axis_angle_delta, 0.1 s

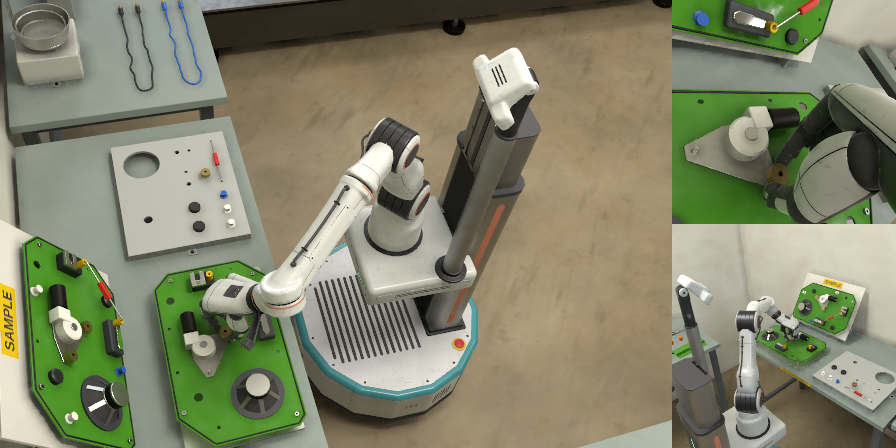R 591 288 54, 0 0 -100, 73 -68 0, 10, tips 21 44 176, 22 88 178, 9 64 90, -14 59 81, -32 59 73. Base. Camera 689 1105 1601, -23 -55 -80, -96 26 9

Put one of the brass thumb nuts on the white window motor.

position: 0.0 0.0 0.0; gripper: 1.5; thumb: -0.5 -0.4 0.0; index: 0.4 0.3 0.0; middle: 0.0 -0.1 0.3; ring: 0.0 -0.1 0.3; little: 0.1 -0.1 0.2
base: 0.0 0.0 0.0
